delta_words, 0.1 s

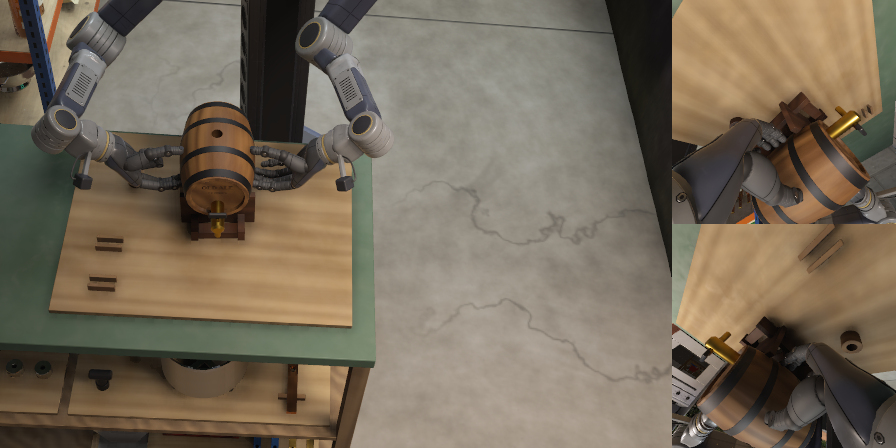R -174 1407 1150, 98 0 20, 0 100 1, 72, tips 14 5 125, 24 91 126, 6 93 125, -10 41 62, -21 40 56. L -24 1406 1158, -100 0 8, 0 -100 0, 74, tips 13 -4 125, 21 -93 126, 4 -93 125, -13 -95 121, -28 -90 109. Base. Camera 1543, 7 80 59, 100 -9 0

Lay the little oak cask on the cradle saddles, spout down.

R left 15 near 1 tipaway 0 open 3t501494499i500503499m500501500r500500502l500500502 L right 13 away 1 tipaway 0 open 2t502505500i500498500m500499500r500499500l500495498 B500500500
